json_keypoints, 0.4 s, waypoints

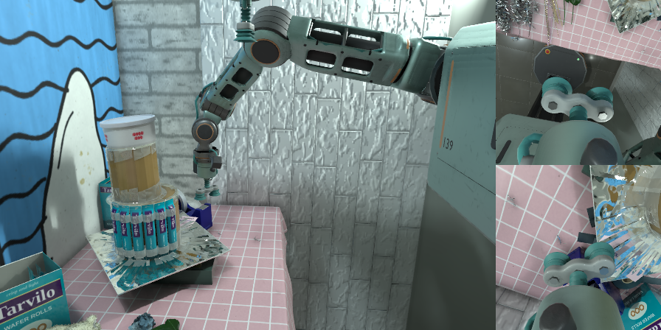R 596 -416 146, 1 0 -100, 71 70 1, 40. L 451 -83 541, 0 0 -100, 0 -100 0, 40. Camera 390 513 514, 9 -95 -28, -100 -10 0
{"right": {"points": [595.0, -416.5, 266.0, 574.5, -437.6, 145.8, 617.2, -395.4, 146.2]}, "left": {"points": [451.3, -83.0, 661.1, 451.1, -112.9, 541.0, 451.1, -52.9, 541.1]}}

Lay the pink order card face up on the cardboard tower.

{"right": {"points": [527.7, -417.7, 304.0, 506.0, -438.7, 184.0, 548.7, -396.4, 184.0]}, "left": {"points": [451.1, -83.3, 661.1, 451.1, -113.2, 541.1, 451.1, -53.2, 541.1]}}
